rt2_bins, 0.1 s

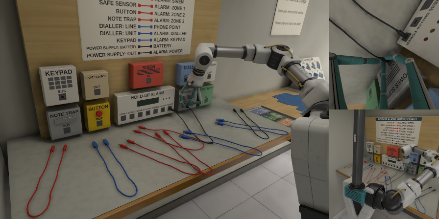R 717 -140 53, 31 -6 -95, 94 -16 32, 14, tips 0 -19 167, 9 3 200, -10 3 200. Base. Camera -26 717 495, 67 -63 -39, -67 -74 5

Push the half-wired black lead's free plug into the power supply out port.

0 129 128 129 128 128 128 255 128 128 128 128 128 128 128 128 128 128 128 128
